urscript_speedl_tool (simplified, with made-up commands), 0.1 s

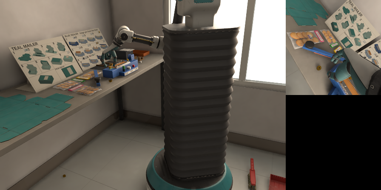R -229 388 1463, 0 100 1, -100 0 6, 37, tips 15 21 124, 24 73 125, 7 73 126, -10 40 66, -21 39 59. Base. Camera 1277, -2 38 92, 100 5 0

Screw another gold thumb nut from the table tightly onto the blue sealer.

speedl(in_tool([0.051, -0.002, 0.080, -0.01, 0.08, -0.70]), a=5)
rq_move(157)
set_thumb([0.000, 0.000, 0.000])
set_index([0.000, 0.000, 0.000])
set_middle([0.000, 0.000, 0.000])
set_ring([0.000, 0.000, 0.000])
set_little([0.000, 0.000, 0.000])
set_base([0.000, 0.000, 0.00])
